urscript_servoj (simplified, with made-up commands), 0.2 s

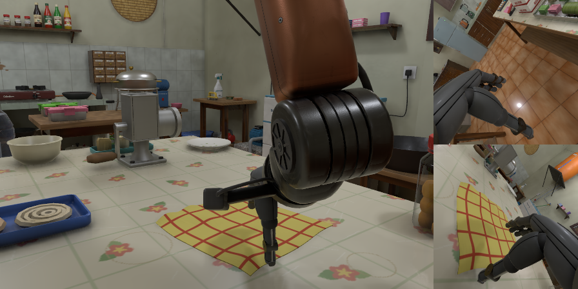R joints 46 40 0 141 70 -73 10, 150 -468 35, -16 -26 -95, -47 -83 30, 81, tips 13 -10 103, 18 89 104, 3 89 106, -11 90 102. L joints -43 51 -35 81 -11 26 28, 614 -6 243, 0 0 -100, -100 0 0, 81, tips 13 10 103, 18 -89 104, 3 -89 105, -11 -90 102. Torso joints 107. Camera 437 -160 232, -56 -80 -21, -82 57 1
right: servoj([0.7949, 0.6929, 0.0077, 2.4543, 1.2262, -1.2673, 0.1737])
right: rq_move(0)
right: set_thumb([0.013, -0.010, 0.103])
right: set_index([0.018, 0.089, 0.104])
right: set_middle([0.003, 0.089, 0.106])
right: set_ring([-0.011, 0.090, 0.102])
left: servoj([-0.7535, 0.8854, -0.6050, 1.4058, -0.1871, 0.4573, 0.4886])
left: rq_move(0)
left: set_thumb([0.013, 0.010, 0.103])
left: set_index([0.018, -0.089, 0.104])
left: set_middle([0.003, -0.089, 0.105])
left: set_ring([-0.011, -0.090, 0.102])
set_torso([0.107])

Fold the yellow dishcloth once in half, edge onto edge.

right: servoj([0.8112, 0.6513, 0.0046, 2.4657, 1.2082, -1.2309, 0.1454])
right: rq_move(6)
right: set_thumb([0.013, -0.001, 0.104])
right: set_index([0.018, 0.080, 0.105])
right: set_middle([0.003, 0.083, 0.105])
right: set_ring([-0.011, 0.083, 0.102])
left: servoj([-0.7547, 0.8841, -0.6058, 1.4079, -0.1874, 0.4563, 0.4891])
